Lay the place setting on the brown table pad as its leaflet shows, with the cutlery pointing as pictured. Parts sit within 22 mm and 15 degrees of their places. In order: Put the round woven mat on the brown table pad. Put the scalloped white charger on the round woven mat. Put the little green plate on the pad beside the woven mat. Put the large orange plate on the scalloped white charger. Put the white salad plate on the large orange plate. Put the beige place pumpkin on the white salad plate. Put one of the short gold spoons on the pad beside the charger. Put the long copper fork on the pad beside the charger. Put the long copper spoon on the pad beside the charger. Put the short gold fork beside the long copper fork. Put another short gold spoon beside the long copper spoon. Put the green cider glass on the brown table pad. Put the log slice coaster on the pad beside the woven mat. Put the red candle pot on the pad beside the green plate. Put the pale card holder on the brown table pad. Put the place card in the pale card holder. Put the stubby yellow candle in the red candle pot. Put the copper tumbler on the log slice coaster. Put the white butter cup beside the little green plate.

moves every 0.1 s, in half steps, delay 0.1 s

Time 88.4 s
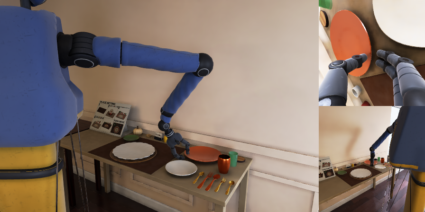C512 R545663604554583514420555478024t500476677i515522678m485522678e551508534

R521496505
R517496503
R511498502
hold
R498496498
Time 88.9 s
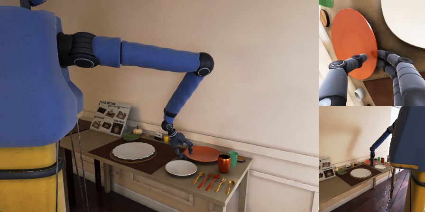C512 R549663605553583514420555478024t500476677i515522678m485523678e552508532

Ri500501500
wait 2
Rt500505500i500495500m500495500
hold
Rt500505500i500495500m500501500
Rt500505500i500501500m500501500
Rt500505500
Rt500505500i500501499
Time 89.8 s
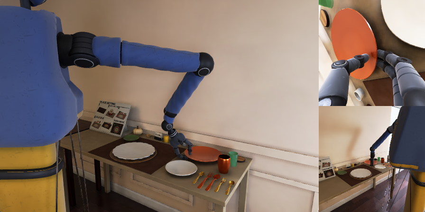C512 R549663605553583514420555478015t500484677i515521679m485522678e552508532

Rt500505500
Rt500505500
Rt500505500
Rt500503499i500497499m500496499
Rt500510494i500490496m500489496
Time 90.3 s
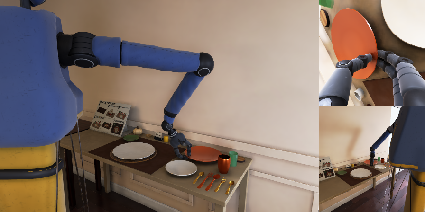C512 R549663605553583514420555478008t500491676i515521678m485522678e552508532

Rt500519489i500482493m500481493
R498494498t500523485i500478491m500478490
R498494498t500522487
Rt500522487i500480492m500479492
hold
R498494498
hold
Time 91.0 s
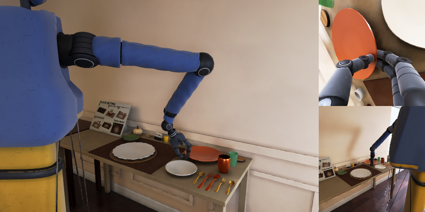C512 R550663605554583515420556478000t500495674i515517677m485517677e552508532

R495492497
R491486497
R483474495500500502500
R472458490499500504500
R468444487499500506500
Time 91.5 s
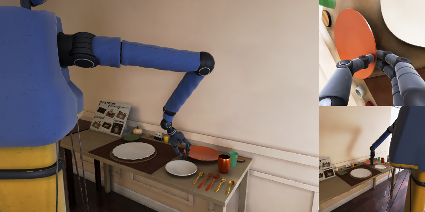C512 R546658604553584515419555477000t500494674i515516676m485516677e552506530

R464432488497500509500
R470420491496500513500
R487408496493500521500
R511398502490500528500
R532394509489502534500t500523487
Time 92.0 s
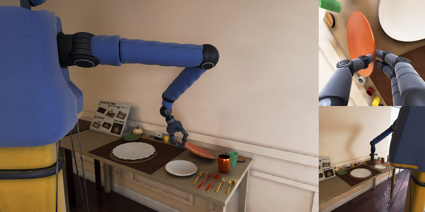C512 R542637603539591511412541475000t500494674i515514676m485515677e554496515

R547398513488502536500
R555400516488500538500
R551402516488500536500e501494467
R547400515489500532500t500524486i500483493m500481492
R521406515492494524500
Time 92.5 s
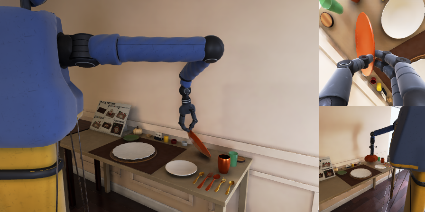C512 R554612606507600502404508473000t500494675i515514676m485514676e554491503

R484416517494486515500t500525485i500483493m500482492
R449438520497474507500
R425464526500466500500
R415484528502462498500t500527483m500484493
R413492526502462498500
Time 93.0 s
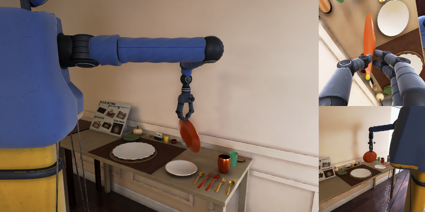C512 R541600612501600501413501451000t500493675i515513676m485513676e555491507

R413492524502462498500
R413492524502462498500
R413492524502462498500
R415492524502462498500
R413490524502462500500e494506552
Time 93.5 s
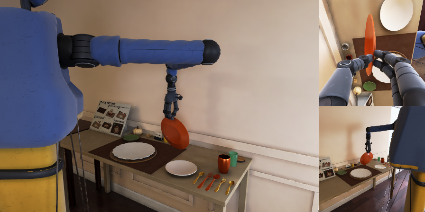C512 R518600620502600503436504423000t500493675i515513676m485513676e554494520

R413490524502462500500e494506552
R413492524502462500500e492506554
R413494524502462500500e491508556
R413490524504462499500e489508558
R413490524504462499500e487510557
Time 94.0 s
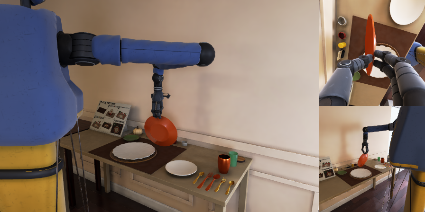C512 R495599628501600505467505406000t500493675i515513676m485513676e552496536

R415490524504462499500e485512557
R413492524502460500500e483506561
R413492524502460500500
R413490526504462501500
R415492524504462501500
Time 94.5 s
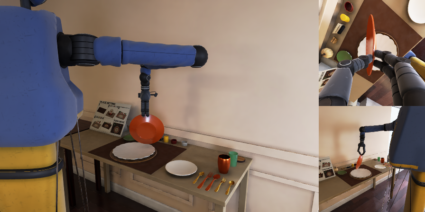C512 R473599636499600507503507400000t500493675i515513676m485513676e547499554

R414492522504462499500
R412492522504462499500e470498568
R413492524504462501500
R434500506507468503500
R465520471509476505500
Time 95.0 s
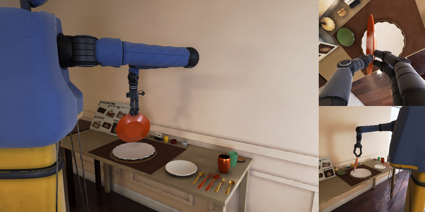C512 R452599642496599510536510407000t500493675i515513676m485513676e539500571

R498538439515484506500
R526544421520494509500
R537546415522500513500
R539552415525502514500t500527483i500484494m500484494
R536562421525502514500
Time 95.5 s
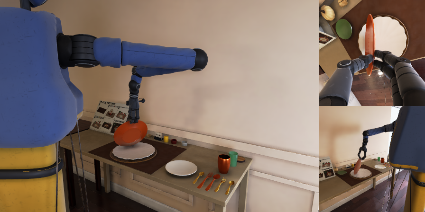C512 R456611624488596525541528413000t500494675i515514676m485514676e550502541

R532566432525500514500
R531572440522500513500
R529574443522502513500
R527580443520502513500i500482493m500482492
R528584449518502509500
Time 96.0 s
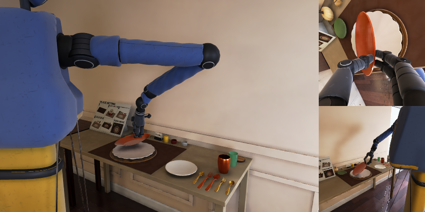C512 R463632609479588543538548421000t500495674i515515676m485515677e554497514

R524586458515502508500
R517584467511500506500
R509570480
R504556489
R501542494t500524485i500480491m500479491e495522531
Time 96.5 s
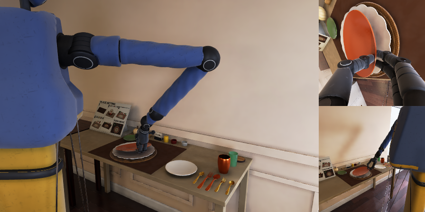C512 R467652602476583550536556425000t500496674i515516677m485516677e554502517

R499530496
R498516498
hold
R500498498t500522486i500478491
hold
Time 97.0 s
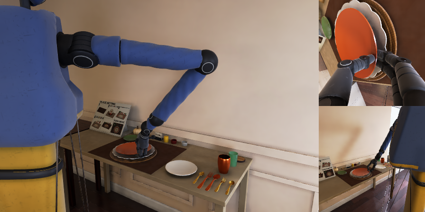C512 R467657602476583550536556425000t500497673i515517678m485517678e553505521

hold
R498500500t500513493i500487495m500487495
Rt500501500i500499500m500499500
R498498498t500499500i500501500m500501500
Rt500497500i500502500m500502500
Rt500496500i500502499m500502499
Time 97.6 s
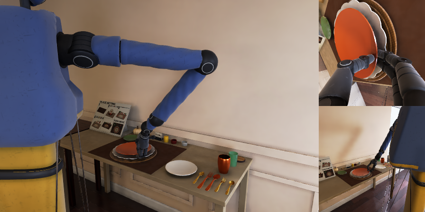C512 R467658602476583550536556425003t500495674i515520679m485521679e553505521

R499496496t500489501i500504499m500504499
R504494487t500488502i500504499
R510490474t500489502i500503499m500502499
R515486465
R516482463t500496501i500499500m500498500
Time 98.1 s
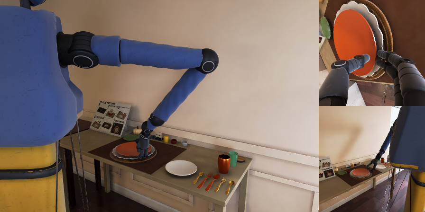C512 R469656598476583550536555425022t500481676i515525677m485525678e554502517

R510468472i500496501m500496500
R505456483i500495501
R503460491m500497500
R499470496
R500484498
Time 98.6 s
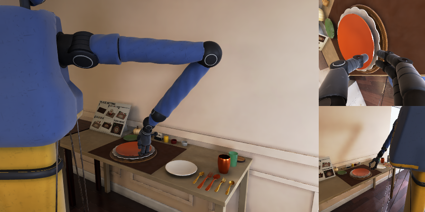C512 R471648593476583550536556425019t500479676i515520678m485520678e555495509

hold
hold
hold
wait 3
R497498496
hold
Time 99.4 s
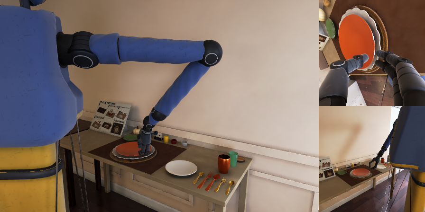C512 R471647593476583550536555425019t500479676i515520678m485520678e555495509

hold
hold
R498476502500504500500t500491500i500509500m500509500
R497458509498510500500t500483500i500517500m500517500
R493458521494520503500t500476500i500524500m500524500
R492468536493530507500t500474500i500526500m500526500
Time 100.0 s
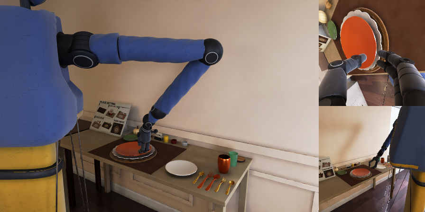C512 R471642595478584550531555422042t500467676i515532679m485532678e555492507

R490484542491534507500t500474500i500527499m500527500
R493496544489534508500t500474500i500527499m500527500
R491500544491536507500t500473500i500527500m500526500
R490500542491536506500t500473499i500524500m500526499
R489500542491536506500t500480500i500517500m500521499
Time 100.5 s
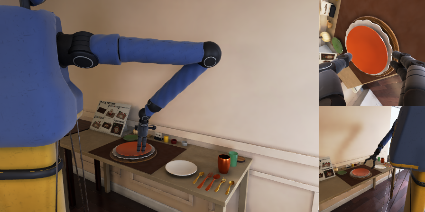C512 R470640606487586549501549413127t500424677i515574679m485574679e554498516

R489502542491536507500t500490500i500512499m500512499
R489502542489536508500t500496500m500505500
R490500542489534506500i500503500
R493502544489536506500
R491502544491536506500e485520569
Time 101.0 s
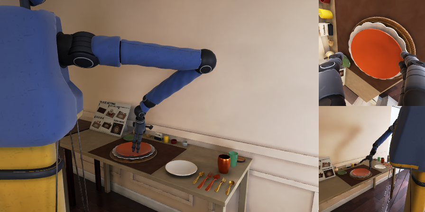C512 R468641618496590543468540414152t500408677i515591678m485591678e552506531

R489502544489536506500
R491500546489536506500
R491502544489536506500
R490502542491536506500
R490500542489536506500
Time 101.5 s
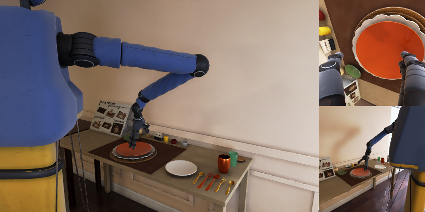C512 R467643630503593535439530427152t500408677i515590678m485591678e547511549

R491500544489536508500
R491502544489536508500
R491502544491536506500
R491502544491536506500
R491500544489536506500
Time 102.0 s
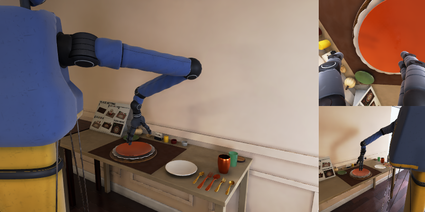C512 R465644642506597525416519450152t500408677i515590678m485591678e540515565

R491500544489536506500
R491502544491536506500e470506553
R492502542491534507500
R493500544491536507500
R493502544489536506500
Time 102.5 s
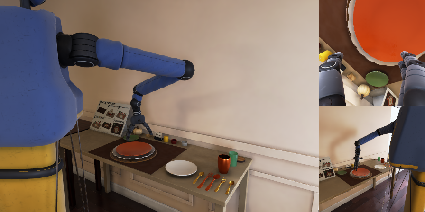C512 R464645654506599514403508479152t500408677i515590678m485591678e533518578

R493502544489534506500
R493502544491536507500
R492500542491534507500
R494500539493532505500
R495500533493528505500
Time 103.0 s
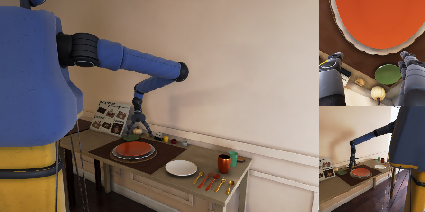C512 R462646666501600504401501511152t500408677i515590678m485591678e526521588

R496500523494520503500
R494498515498512502500
R497496507
R500496500500502500500
hold
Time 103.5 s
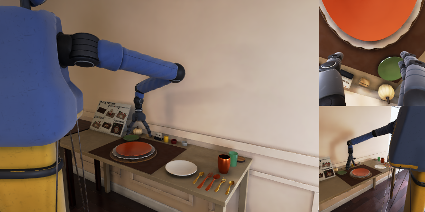C512 R462647671499600500403499525152t500408677i515590678m485591678e523522591

hold
hold
R498518490
R497540484e496512501
R497558482e494524499
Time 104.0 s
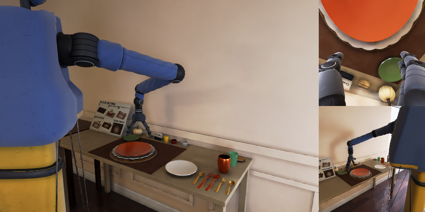C512 R462652669499600500403499525152t500408677i515590678m485591678e523523591

R497558484e493530497
R496546476e499524492
R496522472
R493506471
R493500471
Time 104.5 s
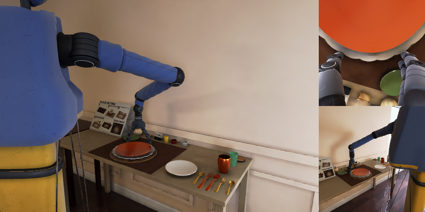C512 R461662664499600500403499525152t500407676i515592678m485591678e523527589

R494500477
Ri500498501
hold
Ri500497501
R499496496t500506501m500495500
R500480502t500513501i500498501m500488500
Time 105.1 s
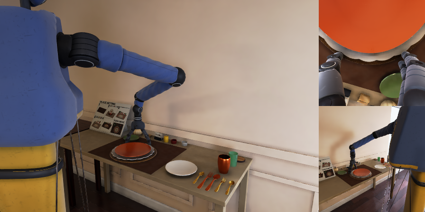C512 R461662662499600500403499525152t500408676i515592677m485589678e524528588

R505460505500498500500t500513501m500489500
R517442489500492500500t500511500m500489500
R531436467498482502500t500507499m500489499
R546456448496472503500t500505500m500489500
R557478438496466503500t500505500m500489500
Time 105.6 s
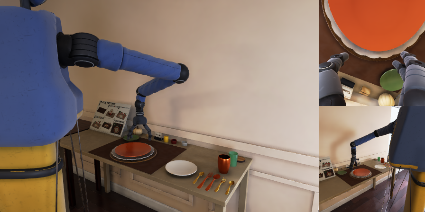C512 R467650656498600499401498513133t500425677i515591678m485569678e531521580

R560494432496464503500t500505500m500488500e541474441
R560496432496462503500t500505500m500489500
R558496434497464505500t500505500m500488500
R560496430497464505500t500505500m500488500
R560496432498464502500t500505500m500488500
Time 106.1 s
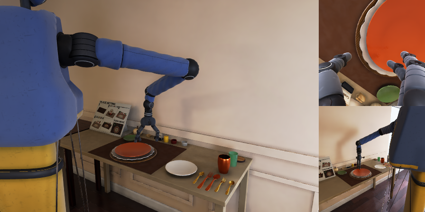C512 R483649638495600496402495479116t500433677i515591678m485552678e542514563

R560496432498464502500t500505500m500488500
R558494432496464503500t500505500m500488500
R560494432496464503500t500505500m500488500
R558496434496464503500t500505500m500495500
R560496432496464503500t500505500m500496500
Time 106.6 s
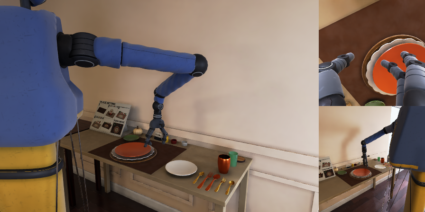C512 R499648620495600492416491447100t500440677i515591678m485535678e549508545

R560496432496464503500t500505500
R558494434498464502500t500506500
R558494432498464502500t500506500
R560496430496464503500t500505500
R560496432496464503500t500504500
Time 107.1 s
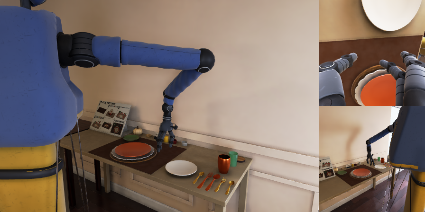C512 R515648601495599488439488422091t500449677i515591678m485534678e553502528

R558496434496464503500t500508500
R558496432498464502500t500511500
R558496432498464502500t500511500
R560494432496464503500t500500499i500499500m500499500
R558494434496464503500t500510497i500487503m500490498
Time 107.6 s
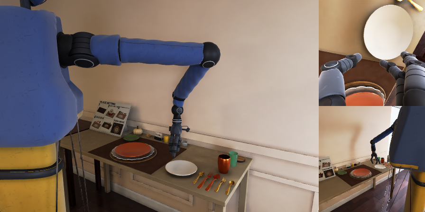C512 R531647583497599484469484406079t500460677i515590678m485533678e554495514

R553496439498468502500t500504500i500497500m500499500
R544494448498472502500i500492499m500502500
R531494463498480500500t500501501i500493498
R520496474498486500500t500501500i500491499
R508498489i500490499
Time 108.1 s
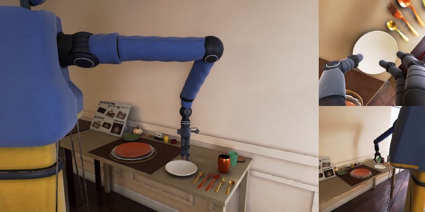C512 R542647571498598482492482402066t500465676i515576678m485533678e555490506

R501496496i500489500
Ri500489500e499508494
Ri500488500
Ri500488500
Ri500488500
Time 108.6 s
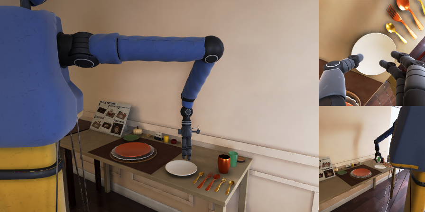C512 R542647570498598482492482402058t500465676i515558678m485533678e555490505

Ri500488500
R498498498i500488500
Ri500488500
Ri500488500
Rt500503500i500498500m500497500
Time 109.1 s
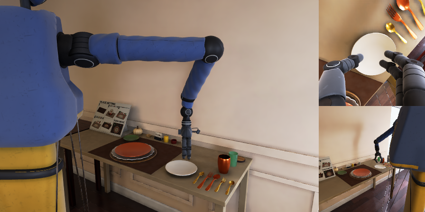C512 R542647570498598482492482402048t500465676i515540678m485533678e555491505

R500498500t500515496i500492498m500489497
R508506511t500501500i500499500m500499500
R521516527t500495501i500495500m500504501
R535530543
R541544552
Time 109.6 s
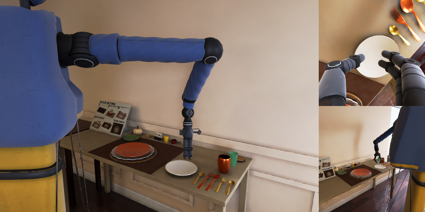C512 R547651576498598482492482402044t500467676i515534678m485532678e555494511

R528552536
R510550511
R494532487
R481512471
R471500456
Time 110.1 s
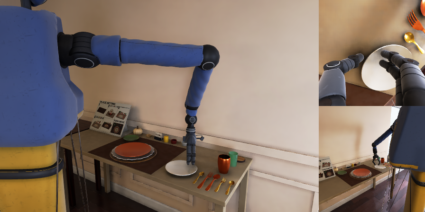C512 R550662578498598481492481402045t500466677i515533678m485533678e554498518

R463496447
R458496438
R457498436t500501500
R456498438
R458498440
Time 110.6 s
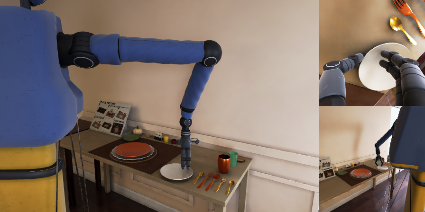C512 R539662563499598482492482402046t500465677i515533678m485533678e555494510

R466498451t500502500
R475496459
R479496471
R482498477
R490498485
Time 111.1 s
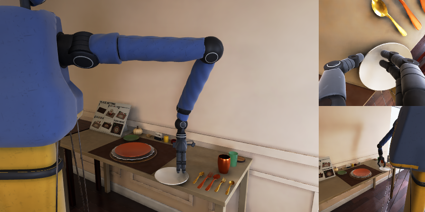C512 R532662554499598482492482402045t500466677i515533678m485533678e555491506

R495496493
hold
Rt500501499
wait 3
R500476498
R499458494504500499500
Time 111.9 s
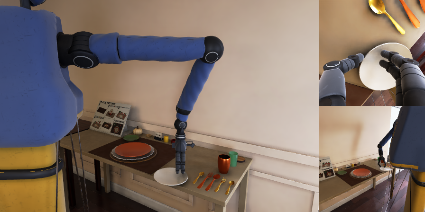C512 R532662553499598482492482402045t500466676i515533678m485533678e555490505

R489452467514500500500e495468420
R472460440524500500500t500499500e490448384
R466472424534500499500t500499501e482438375
R469484422538502498500e477438392
R472494425540502500500e474444401
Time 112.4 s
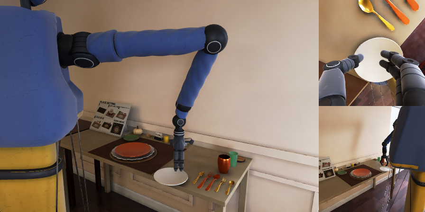C512 R527653541500600500493500400045t500465676i515533678m485533678e551476479

R474494427540500500500e472454403
R475492429540500498500e472472411
R477494433540502498500e473492421
R484494452528502500500
R492496475516500499500
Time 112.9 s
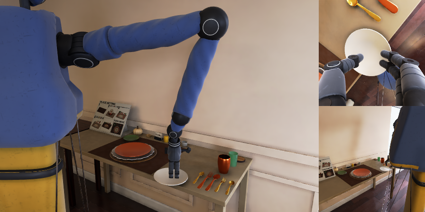C512 R520652524503594533492533406045t500465677i515533678m485533678e544470458

R496498486510500500500
R496500490508500501500
R494498491506500499500e503504504
R492498489506500499500e506504515
R492498489506500499500e507506517
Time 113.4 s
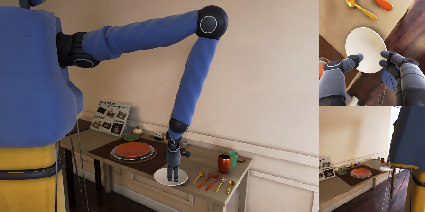C512 R519651520503591541492541409045t500465677i515533678m485533678e543470457

R494498489506500499500e507508519
R498496490506500499500e515502542
R500496490506500499500e527500583
R499498492506500499500e531512604
R492500489506500499500e529522607
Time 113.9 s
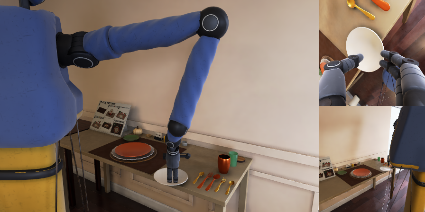C512 R519651518503589546493546411045t500465677i515533678m485533678e548470471

R488504486508500499500e527542609
R487510482510502498500e526564609
R491516479512502498500e521584606
R491516479514500498500e513600597
R491516479514500498500e507606582
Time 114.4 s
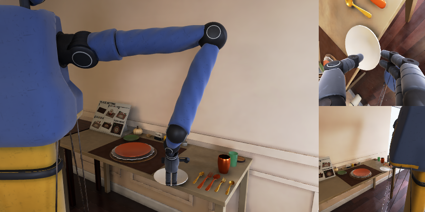C512 R516653514504585553493553415045t500465677i515533678m485533678e554486497

R491526483512502498500
R493546493
R495550507e494580539
R498540523e494546515
R499522531e498510500
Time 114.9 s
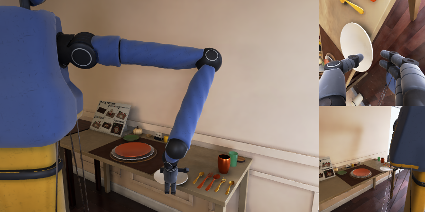C512 R515663513504581558493558419045t500465677i515533678m485533678e554506509

R499508533e499494494
R500500524
R500498512500500500500
hold
R498498500
